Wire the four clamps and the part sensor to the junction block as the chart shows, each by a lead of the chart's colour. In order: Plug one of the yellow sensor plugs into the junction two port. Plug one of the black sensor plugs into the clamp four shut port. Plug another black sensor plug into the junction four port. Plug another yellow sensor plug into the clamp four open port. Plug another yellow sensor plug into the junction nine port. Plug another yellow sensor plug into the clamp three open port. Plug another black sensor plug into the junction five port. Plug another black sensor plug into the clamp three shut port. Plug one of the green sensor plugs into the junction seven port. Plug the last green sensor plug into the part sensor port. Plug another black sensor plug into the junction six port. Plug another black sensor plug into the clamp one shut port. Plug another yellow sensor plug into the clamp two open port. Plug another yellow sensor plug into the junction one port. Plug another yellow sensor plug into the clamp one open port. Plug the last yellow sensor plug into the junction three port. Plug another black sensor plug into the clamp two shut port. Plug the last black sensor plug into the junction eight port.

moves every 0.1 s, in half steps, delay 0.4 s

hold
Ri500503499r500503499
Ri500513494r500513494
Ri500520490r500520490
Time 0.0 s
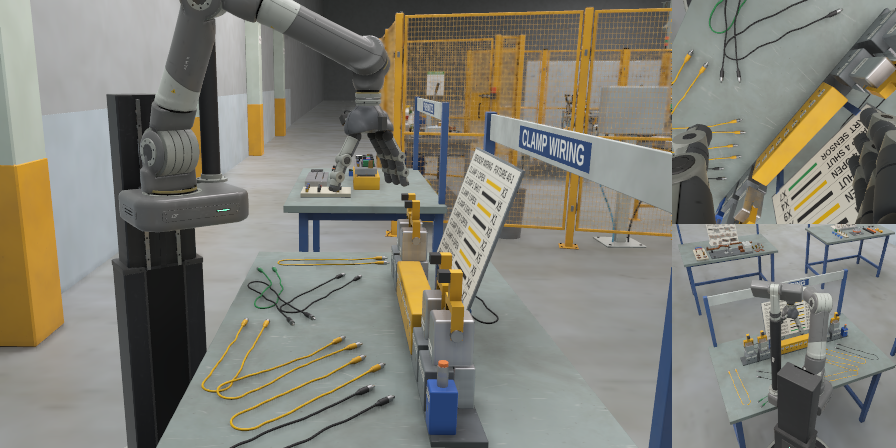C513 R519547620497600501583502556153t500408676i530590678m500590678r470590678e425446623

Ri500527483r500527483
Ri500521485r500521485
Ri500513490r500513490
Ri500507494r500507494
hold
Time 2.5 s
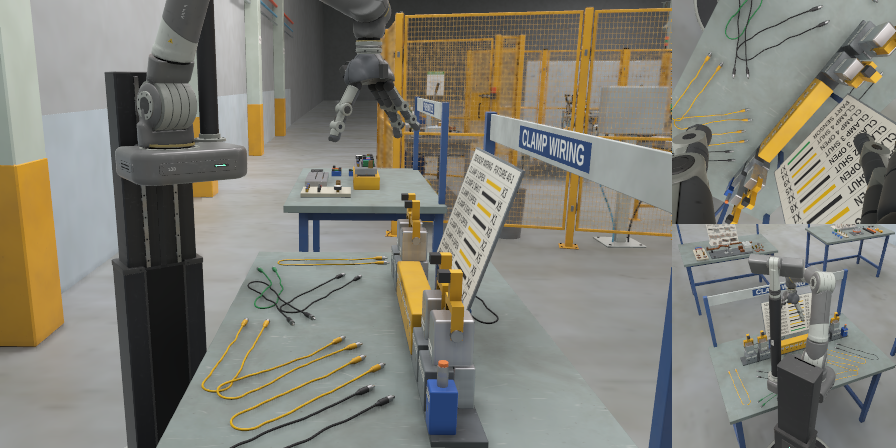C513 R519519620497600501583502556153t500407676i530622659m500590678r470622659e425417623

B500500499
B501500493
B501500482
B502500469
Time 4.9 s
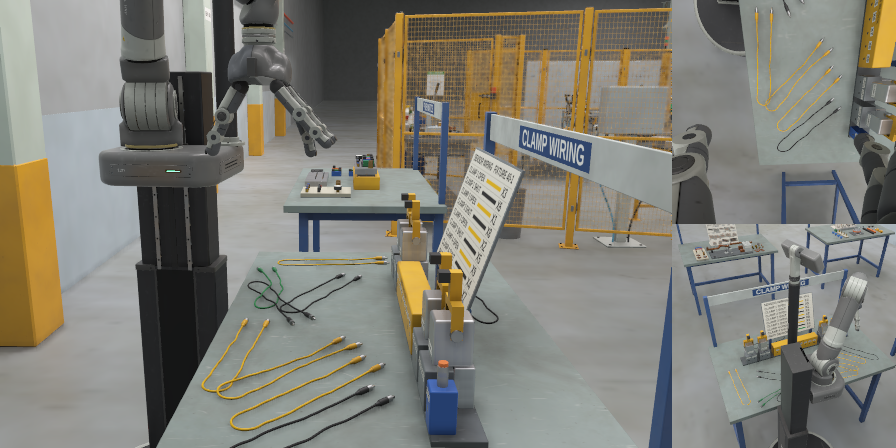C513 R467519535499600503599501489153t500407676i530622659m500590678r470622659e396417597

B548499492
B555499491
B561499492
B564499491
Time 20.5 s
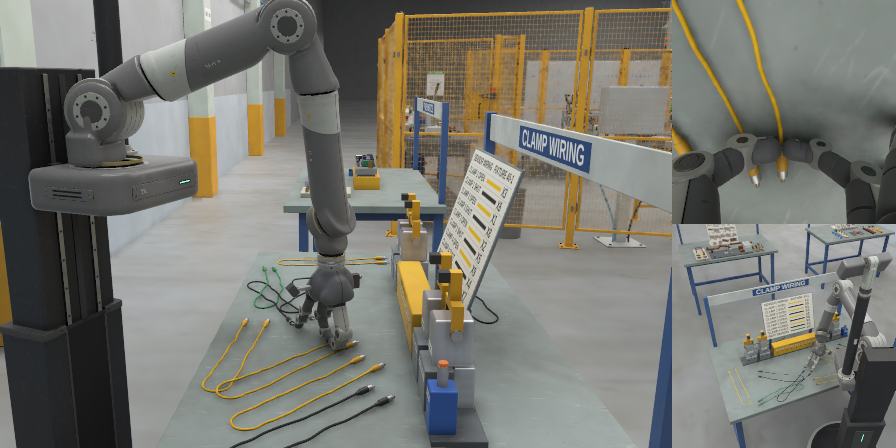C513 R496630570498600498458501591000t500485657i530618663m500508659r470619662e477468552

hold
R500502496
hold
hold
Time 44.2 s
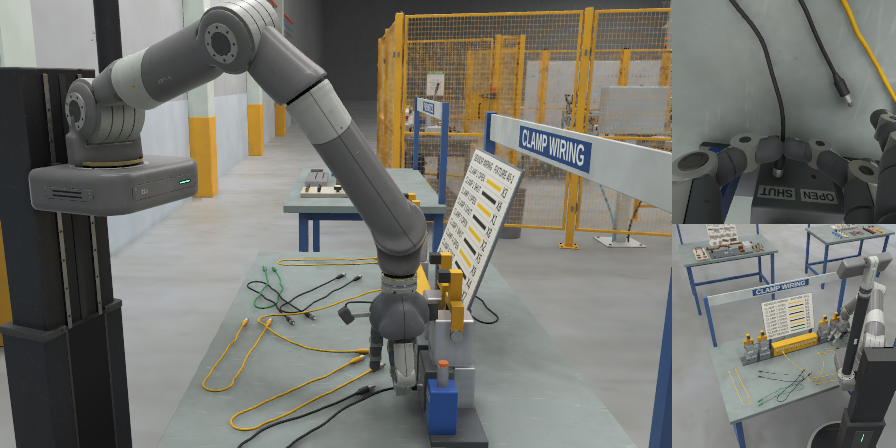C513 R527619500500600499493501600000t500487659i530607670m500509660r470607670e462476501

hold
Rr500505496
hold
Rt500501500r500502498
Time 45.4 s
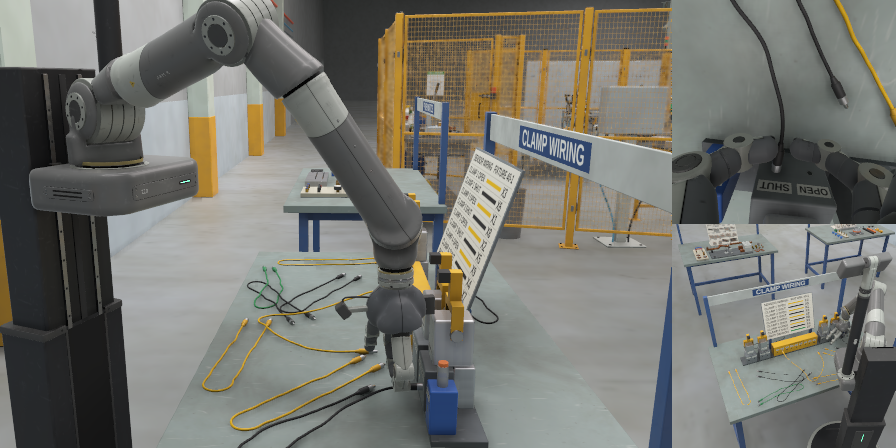C513 R525614500502600498487502599011t500482658i530625657m500516661r470624657e460471500

R476498530499432503500
R474500531499432503500
R474502531499432503500
R473504529498438501500
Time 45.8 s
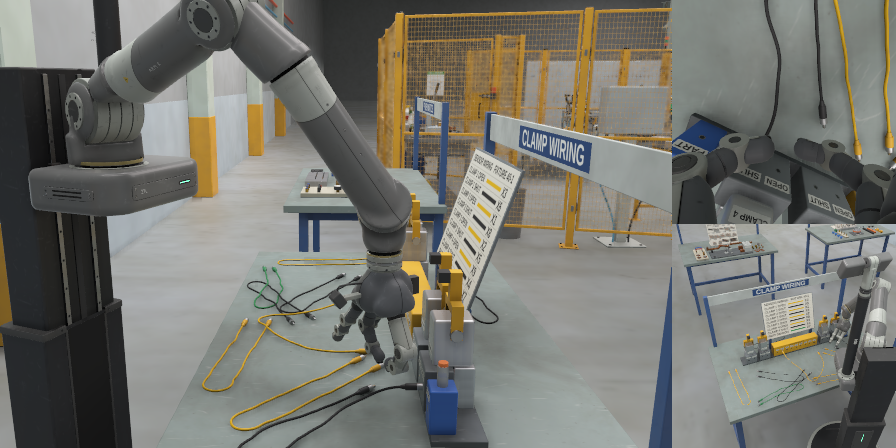C513 R518610505501600498445502584022t500477658i530625657m500521661r470625657e456467498

R472506532498446501500
R476510530498460501500
R483518521501478502500
R488520512501492502500
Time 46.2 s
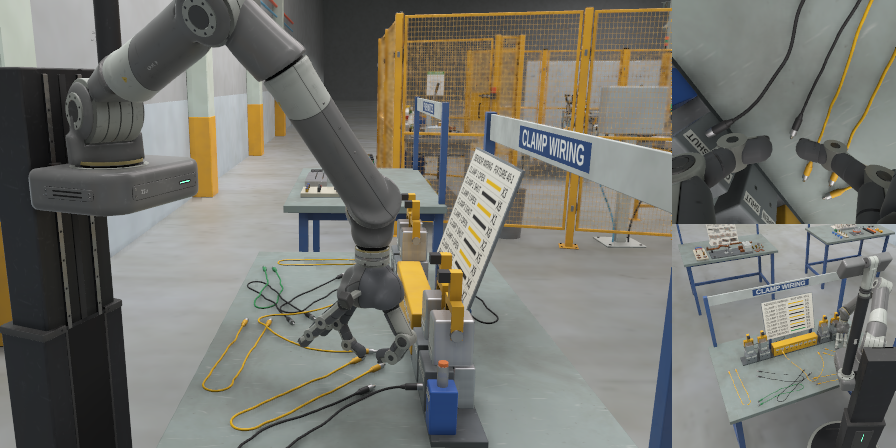C513 R512610511501600497411502545023t500476658i530625657m500522661r470625657e454466498

hold
hold
hold
R500520491500502500500
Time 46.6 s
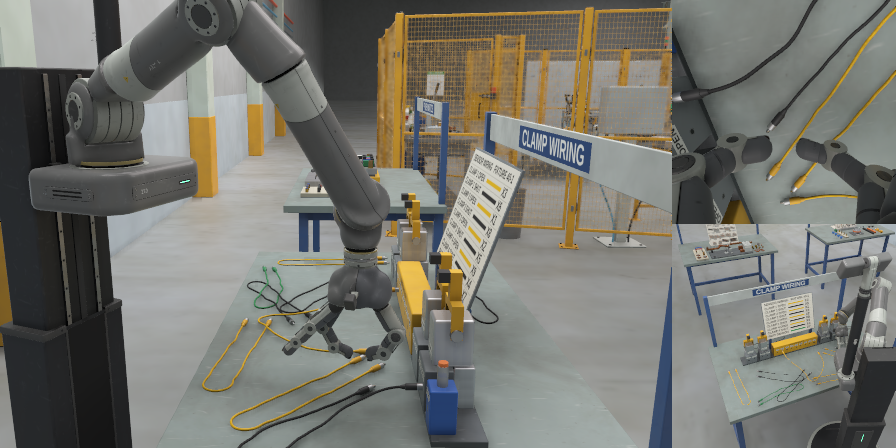C513 R507614515501600497403501526023t500476658i530625657m500522661r470625657e456466499

R500544485500504500500
R498558486500504500500
R499560487
R499548492500502500500
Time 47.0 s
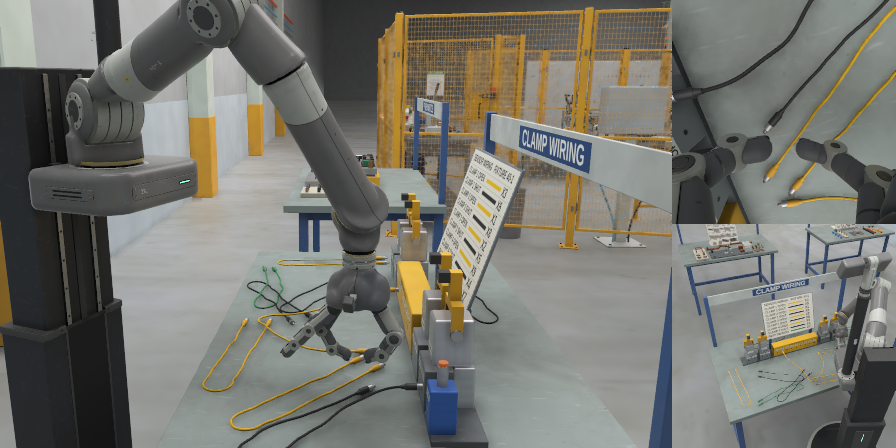C513 R507615515501600497404501527023t500476658i530625657m500522661r470625657e456467499

R500532496
R500516500
R500504500499500498500
hold
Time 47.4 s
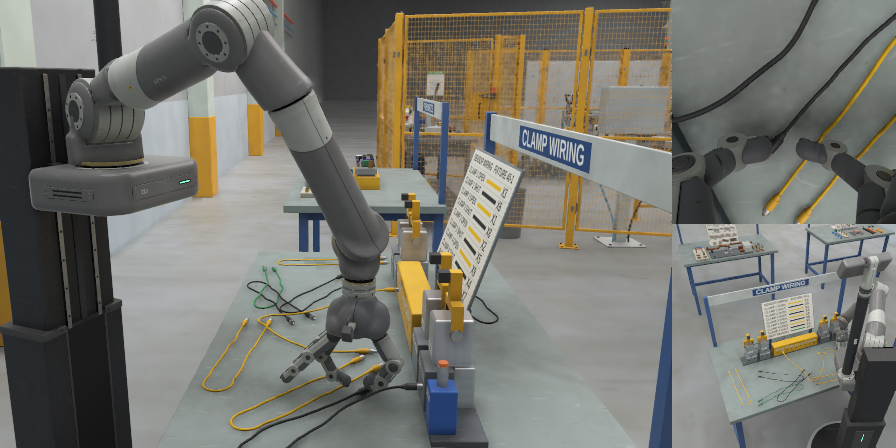C513 R507628512500600497404501529023t500476658i530625657m500522661r470625657e460477497

Rt500505500m500496500
Rt500506500m500495500
Rm500495500
Rt500504500m500495500
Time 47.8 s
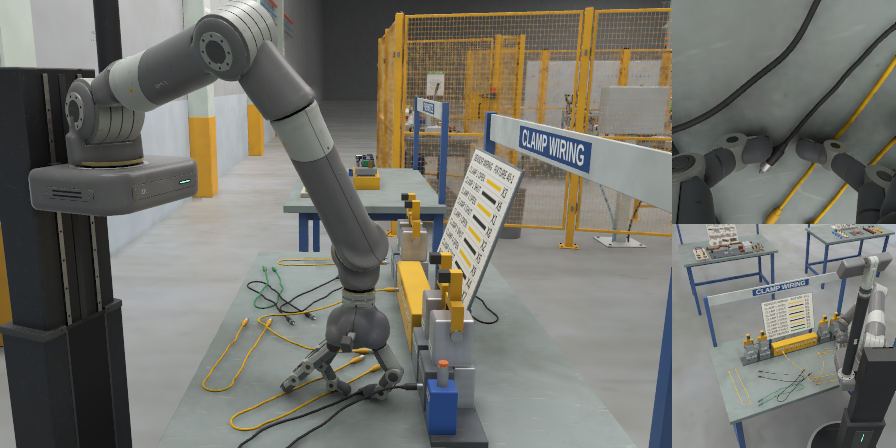C513 R507630512501600497404501529023t500476658i530625657m500522660r470625657e461479498

Rm500495500
Rt500503500m500495500
Rt500504500m500495500
Rt500499500m500495500
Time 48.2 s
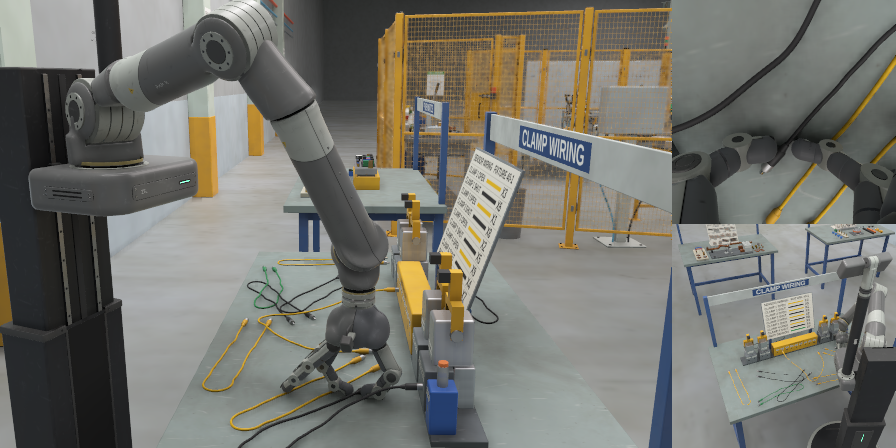C513 R507630512501600497404501529012t500482658i530625656m500516660r470625657e461478498

Rm500498500
Rt500502499i500498501m500497498r500499501
Rt500505498i500494505m500495497r500494505
Rt500506497i500493506m500493496r500493506
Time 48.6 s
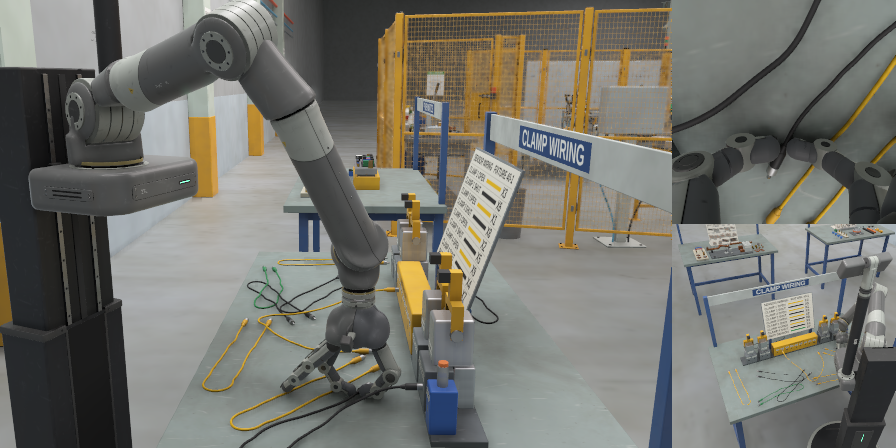C513 R507630512501600497404501529004t500484658i530625656m500512661r470625657e461478498

Rt500503499i500493506m500496498r500492506
Rt500502499i500492506r500492506
Rt500503499m500497499r500492506
Ri500492506m500496498r500492506
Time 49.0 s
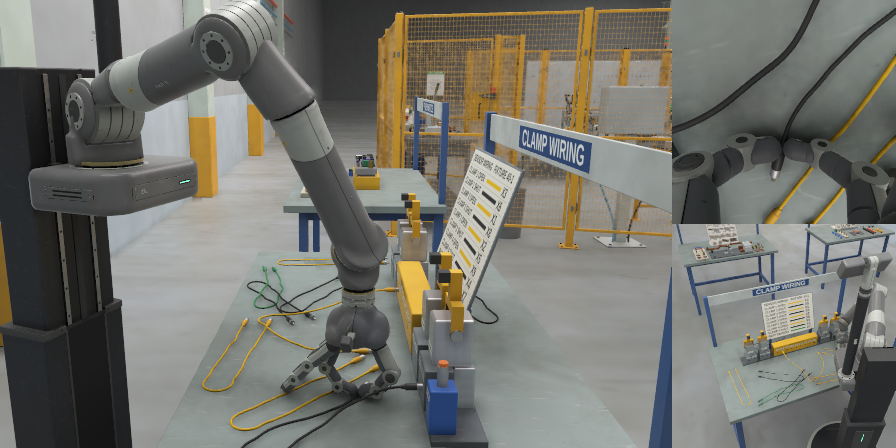C513 R507630512500600497404501529000t500486657i530623658m500508659r470620661e461478498

Rt500504498i500492506m500495497r500492505
Rt500504498m500494497r500492505
R504502498i500492506r500492505
R503488501t500504498r500492505
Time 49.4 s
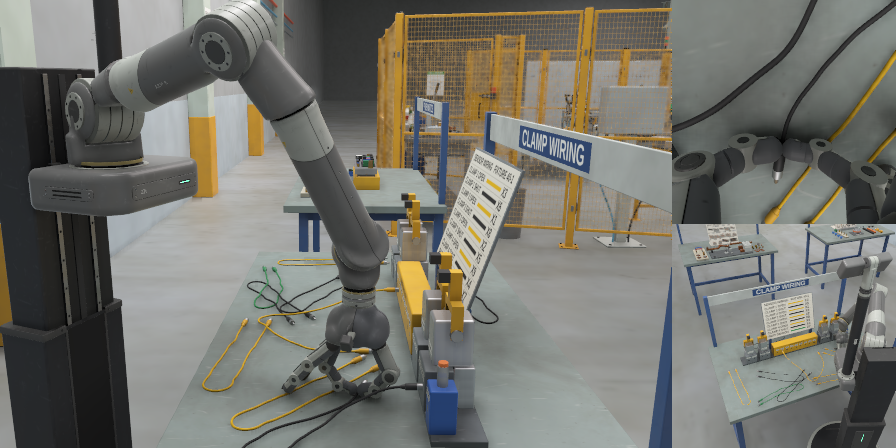C513 R507629512499600497404500529000t500486657i530620660m500508659r470615665e461479497

R502468506i500492506r500492505
R498448516i500492505m500493497r500492505
R495436528499502498500i500492505r500492505
R491432545500510500500i500492505r500492504
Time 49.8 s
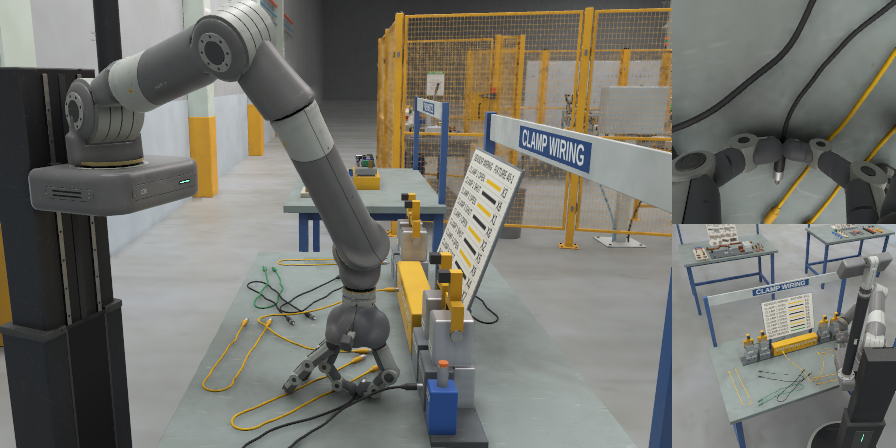C513 R507628512499600498404500529000t500486657i530616664m500508659r470610668e460478497

R488432562501520502500t500505498i500492505r500494503
R488436577501528502500i500492504r500495502
R488440588502534504500i500492504
R491450595502540504500
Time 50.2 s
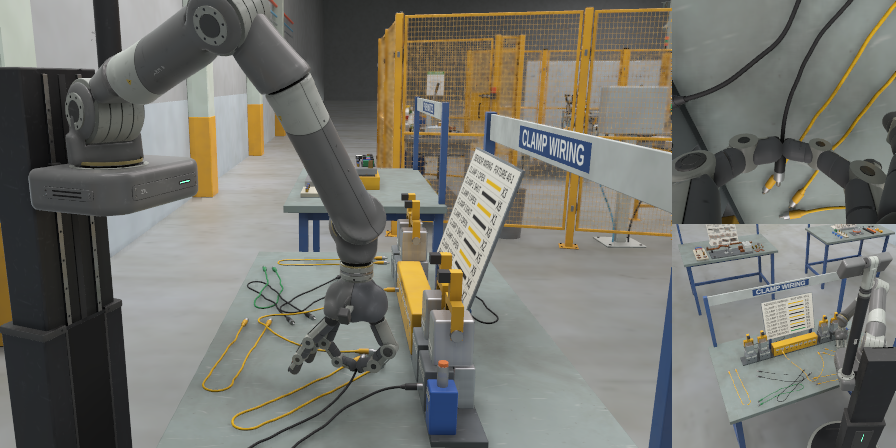C513 R506615519501600497405502532000t500486657i530606670m500508659r470600674e457466501

R493460599502544504500
R496470602502544504500
R498478601503546503500i500498501m500493496
R502490604503548503500
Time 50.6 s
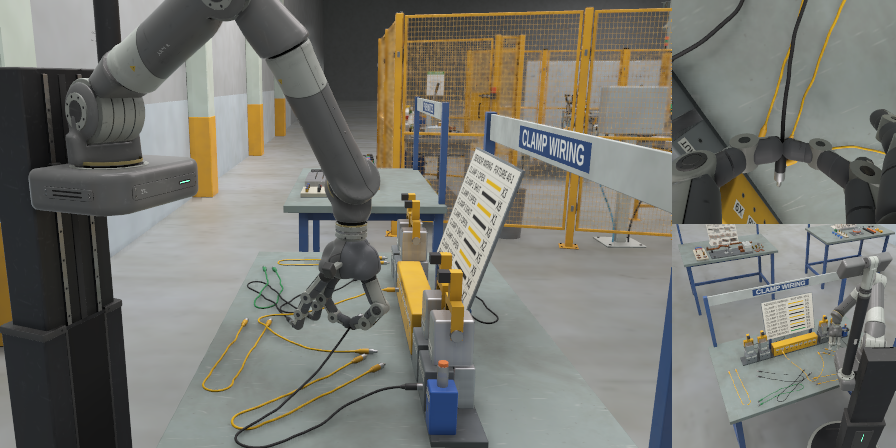C513 R504602538499600498417500556000t500487658i530597675m500508660r470595676e457453514

R506502604503548503500
R510512604503546503500
R512520604503544501500
R513528601503542501500
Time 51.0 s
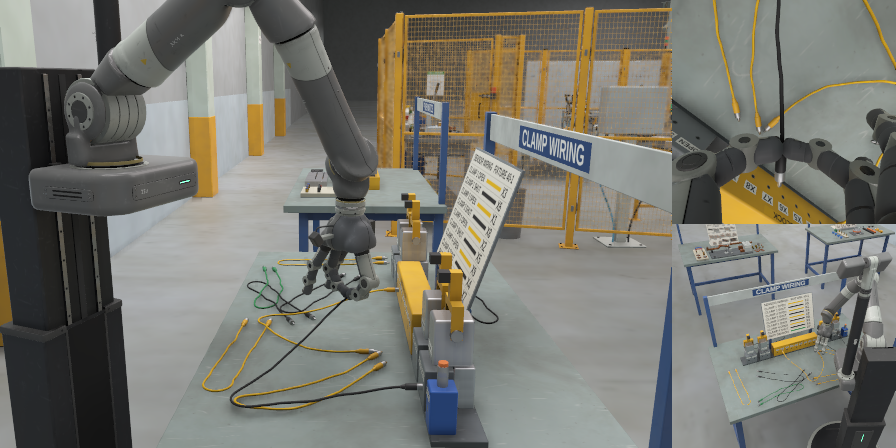C513 R504597561497600500442498582000t500487658i530595676m500508660r470595676e461449528

R516536598502538499500
R523544593502532499500
R528548584502526499500
R533548566502518499500
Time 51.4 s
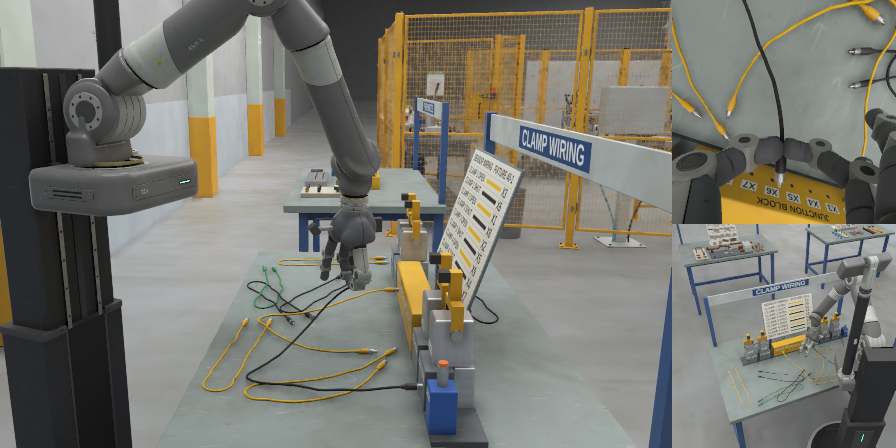C513 R508602584496600503474496596000t500487658i530595676m500508660r470595676e468453545

R537546549502508499500
R538540532
R535532515501500497500
R524518505
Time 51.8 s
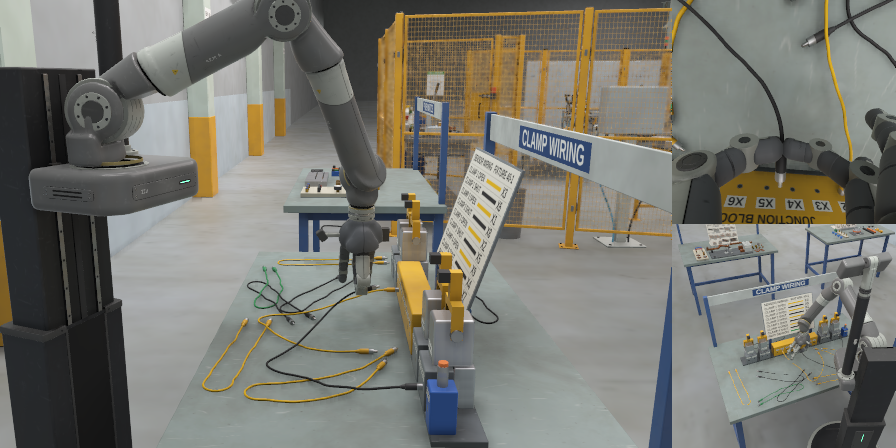C513 R515612602496600504494495600000t500487658i530595676m500508660r470595676e475464559

hold
R500500500
hold
R500500500
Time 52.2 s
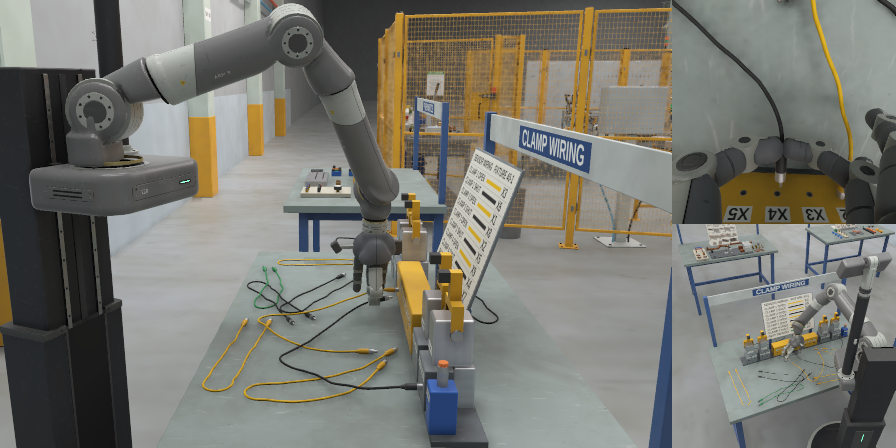C513 R522619607496600505495495600000t500487658i530595676m500508660r470595676e478473562

hold
hold
hold
hold
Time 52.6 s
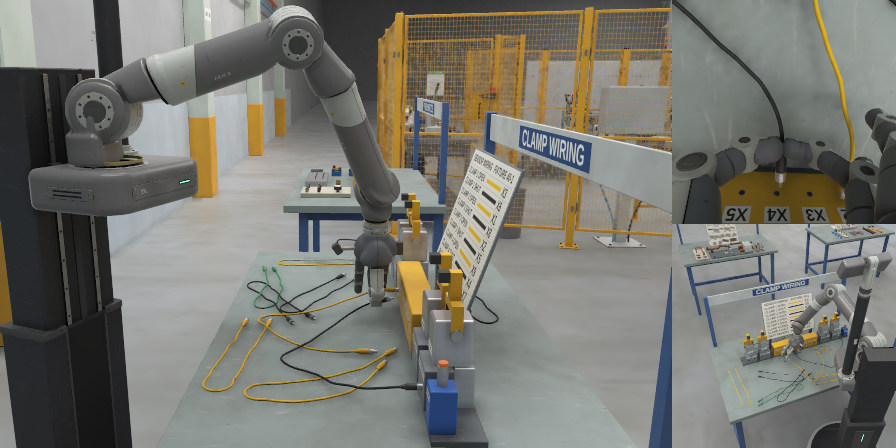C513 R522619607497600505495495600000t500487658i530595676m500508660r470595676e478473562

hold
hold
hold
hold
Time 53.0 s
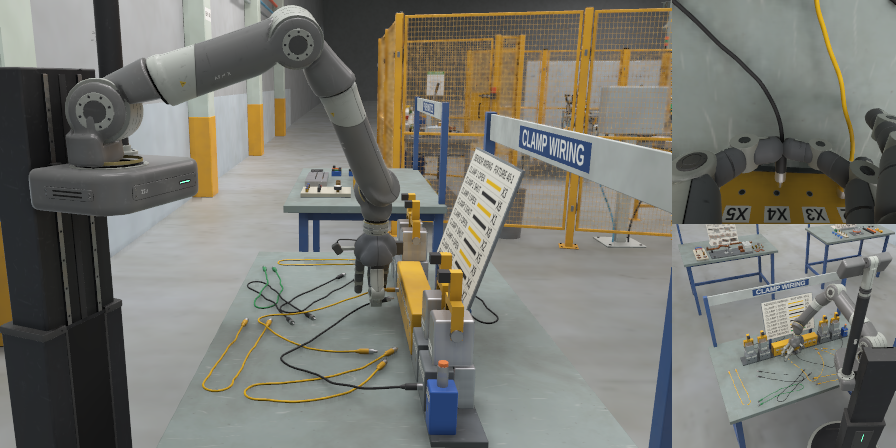C513 R522619607497600505495495600000t500487658i530595676m500508660r470595676e478473562

R502500499t500508496i500503499m500488493r500502499
R506502499t500512493m500482488r500503499
R510504498t500513492i500501499m500480487r500501500
R510506498i500499500r500499500
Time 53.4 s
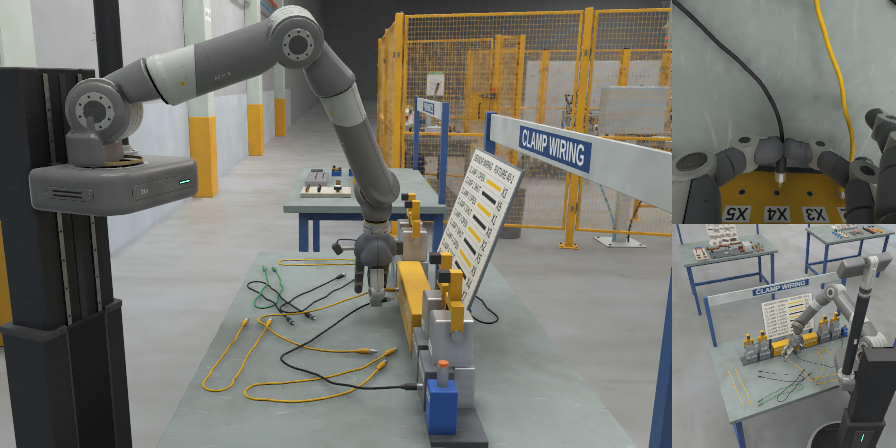C513 R522619607497600505495495600000t500487658i530595676m500508660r470595676e478473562

R510506498i500498501r500498501
R510502498r500498501
R508502499t500513492
R509502500
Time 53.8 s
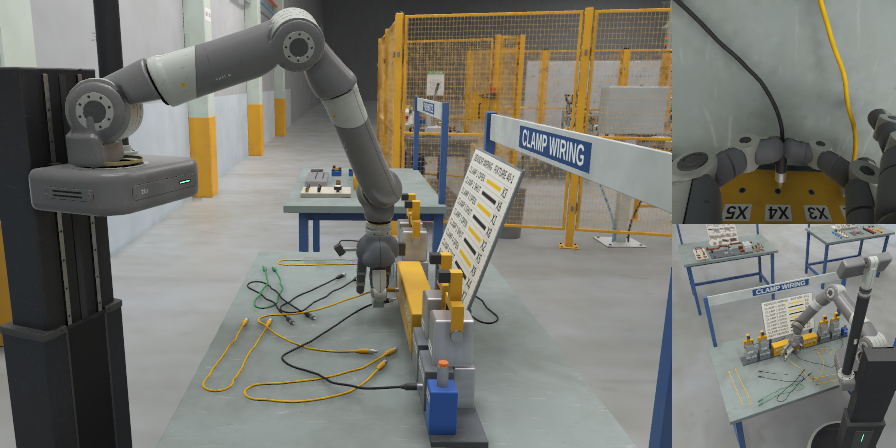C513 R524620607497600505495495600000t500488658i530596675m500508660r470597675e479475562

R509502500
R506502499
R506500499
R506500499
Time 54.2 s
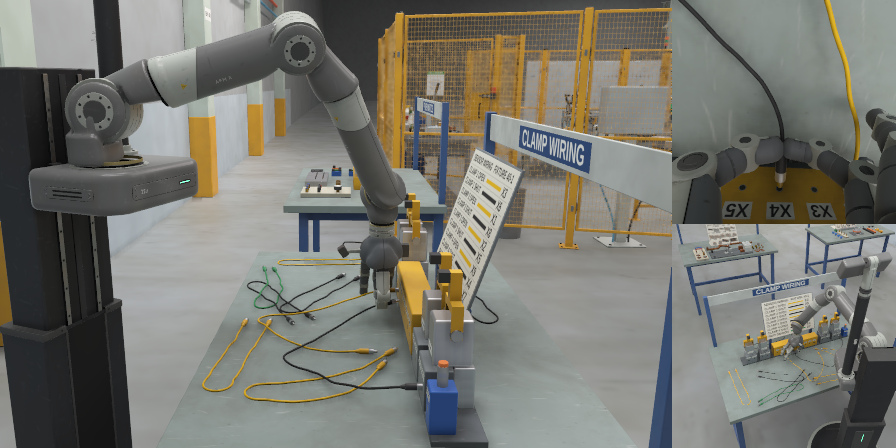C513 R526621607497600505495495600000t500488658i530595676m500508660r470596676e480476562

R506498499
R504494500501500497500
R504490500
R504488500500500496500
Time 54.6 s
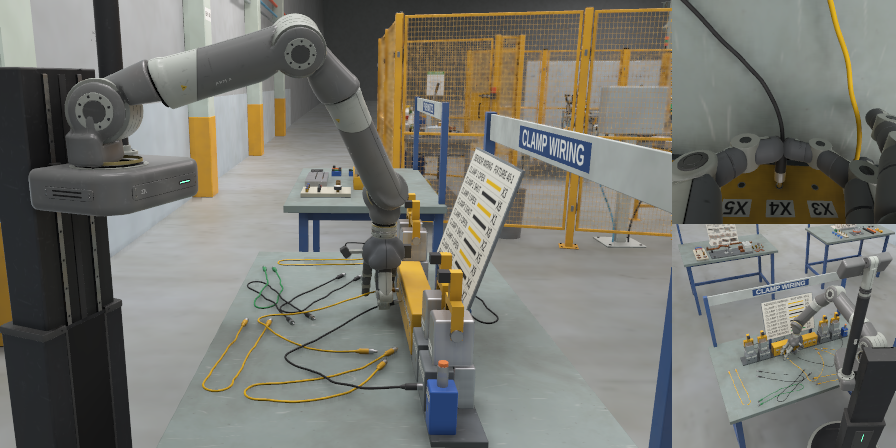C513 R527621607497600505495495600000t500488658i530595676m500508660r470596676e480477562

R505488502500500496500
R505488502500500496500t500514491m500479486
R508488503500500496500
R510490502
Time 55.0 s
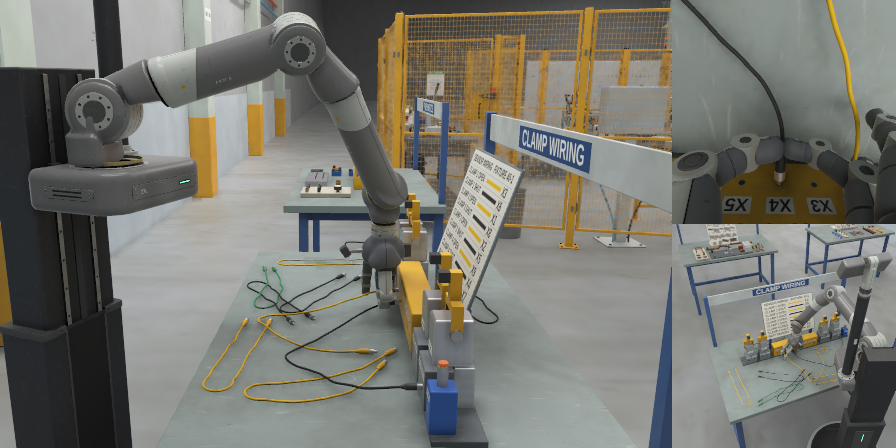C513 R527620607499600506495494600000t500488658i530595676m500508661r470596676e479476562

R513492501
R518492501
R520492500
R522492499
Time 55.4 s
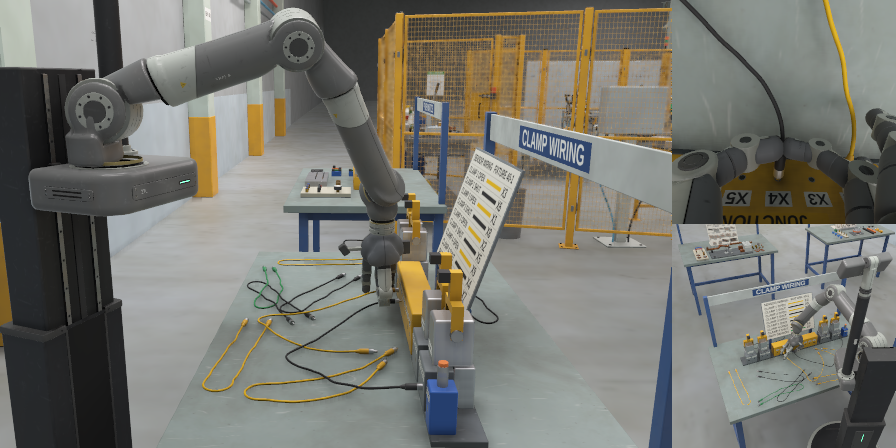C513 R527619607500600506495494600000t500488659i530595676m500508661r470595676e479474562

R520494500
hold
hold
R513494501
